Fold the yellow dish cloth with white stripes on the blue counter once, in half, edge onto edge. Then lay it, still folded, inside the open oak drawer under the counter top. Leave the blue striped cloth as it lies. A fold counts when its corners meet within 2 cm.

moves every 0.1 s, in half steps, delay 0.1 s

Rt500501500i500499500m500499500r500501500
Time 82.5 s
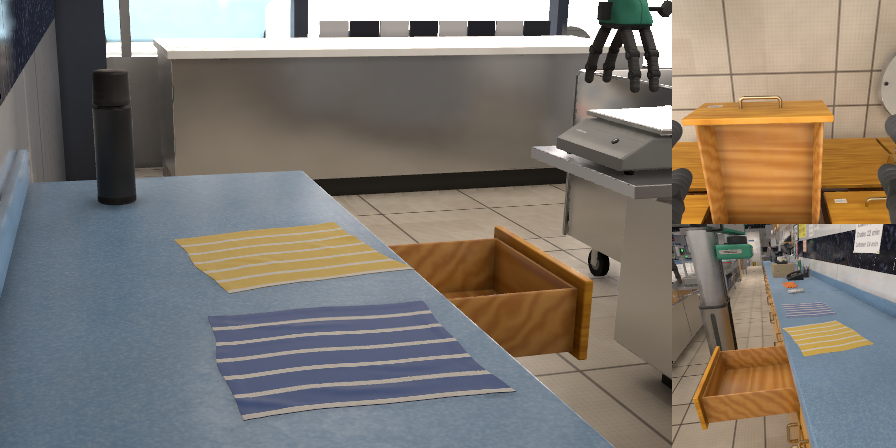C515 R625542654500600500525500403126t518426647i518574647m482574647r482426647e626481629

R484500498500492500500t500509500i500491500m500491500r500509500
R457500495500478500500t500512500i500488500m500488500r500512500
R440500490500468500500t500511500i500489500m500489500r500511500
R430500489500464500500t500508499i500490499m500490499r500510499
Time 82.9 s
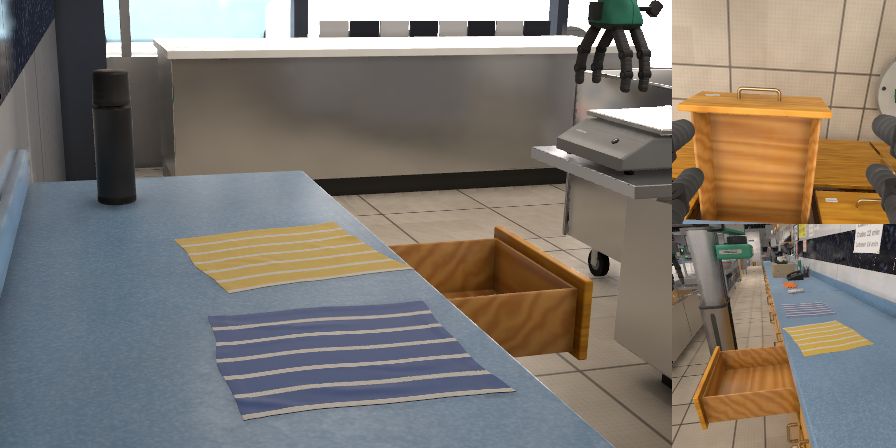C515 R619542654500600500536500407111t518436647i518563647m482563647r482437647e622481629

R425500489500462500500t500506500i500489500m500489500r500511500
R419500489500458500500t500505500i500489500m500489500r500511500
R412500489500454500500t500506500i500488500m500488500r500512500
R407500487499452502500t500507500i500489500m500489500r500511500
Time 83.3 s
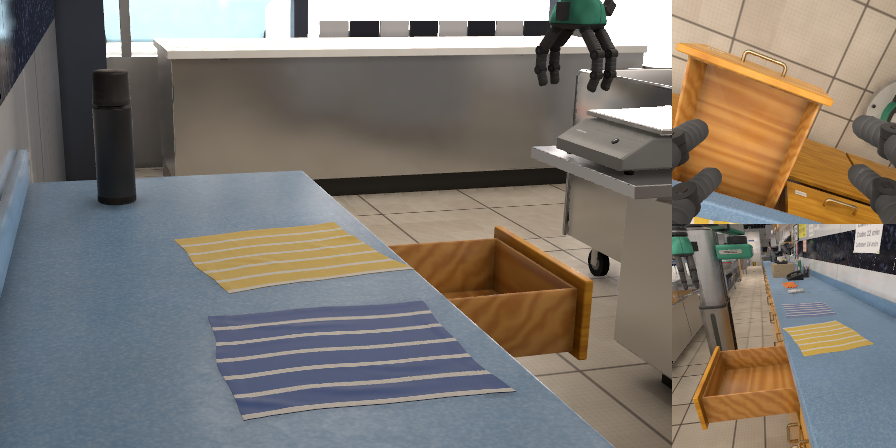C515 R602542651501600500563500423091t518444647i518551647m482551647r482449647e607481627

R402500487499450502500t500508500i500489500m500489500r500511500
R400500486500448500500t500508500i500488500m500488500r500512500
R395500484500446500500t500509500i500488500m500488500r500512500
R392500485499446502500t500509500i500488500m500488500r500512500
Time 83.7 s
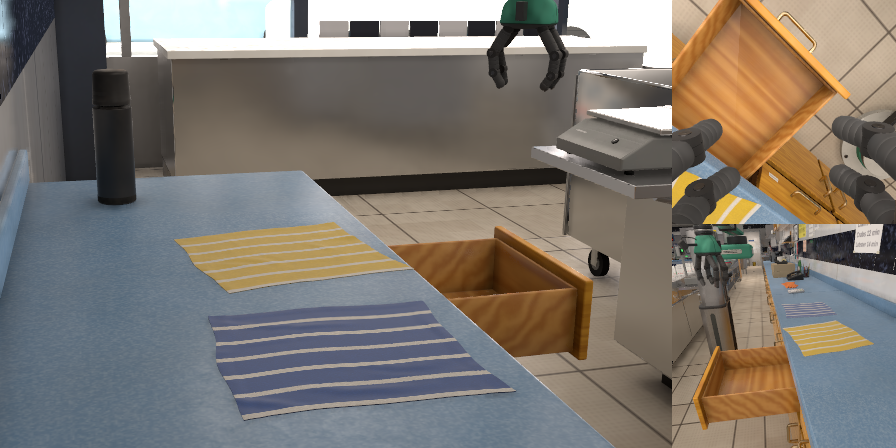C515 R579542648501600500589499454067t518454647i518537647m482537647r482463647e588481625

R390500485499444502500t500510500i500488500m500488500r500512500
R387500483500442500500t500512500i500489500m500489500r500511500
R385500483500442500500t500512500i500494500m500494500r500506500
R384500485499440502500t500512500i500496500m500496500r500504500
